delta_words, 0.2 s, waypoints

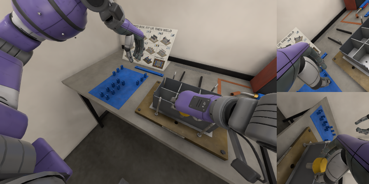R 169 286 191, 34 82 46, -81 1 58, 36, tips 15 20 124, 24 71 126, 6 71 125, -11 43 56. L -14 181 378, 0 100 1, -74 1 -67, 21, tips 15 -28 124, 21 -65 125, 3 -65 125, -12 -65 121. Base. Camera 431, 0 71 70, 100 0 0

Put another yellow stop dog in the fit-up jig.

R down 47 away 1 ccw 4 close 15t501526493i499486497m500487496r500500500 L right 0 open 1t500500500r500500500
